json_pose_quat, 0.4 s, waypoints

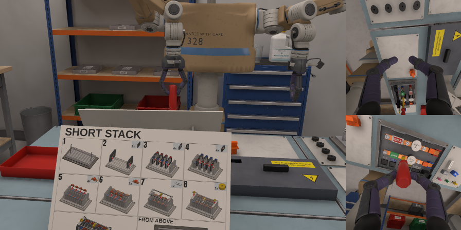R 326 -132 221, 0 0 -100, 27 -96 0, 23, tips 0 -20 145, 0 20 146. L 348 332 225, 0 0 -100, 100 0 0, 24, tips 0 20 146, 0 -20 146. Base. Camera 1551 25 537, -94 -12 -32, -13 99 1
{"right": {"position": [0.326, -0.132, 0.221], "rotation": [0.000, 0.991, 0.137, -0.001], "gripper": 0.023, "thumb": [0.000, -0.020, 0.145], "index": [0.000, 0.020, 0.146]}, "left": {"position": [0.348, 0.332, 0.225], "rotation": [0.000, 0.709, 0.705, -0.001], "gripper": 0.024, "thumb": [0.000, 0.020, 0.146], "index": [0.000, -0.020, 0.146]}, "base": [0.000, 0.000, 0.000]}

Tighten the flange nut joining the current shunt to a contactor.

{"right": {"rotation": [0.003, 0.948, -0.318, 0.000], "gripper": 0.009, "thumb": [0.000, -0.002, 0.138], "index": [0.000, -0.007, 0.134]}, "left": {"position": [0.348, 0.332, 0.226], "index": [0.000, -0.021, 0.146]}}
